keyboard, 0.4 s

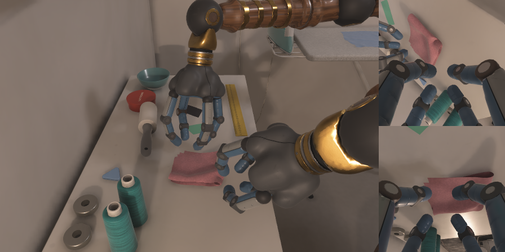R -9 444 576, -13 93 -35, 43 -26 -86, 51, tips 0 -35 179, 35 0 179, 0 35 179, -35 0 179. L 77 409 402, -46 74 49, 76 61 -22, 32, tips 0 26 179, 26 0 179, 0 -26 179, -26 0 179. Camera 504, -2 58 82, 100 3 0

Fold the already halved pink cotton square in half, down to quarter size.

R> d2 f5 s5 i5 q2 l2
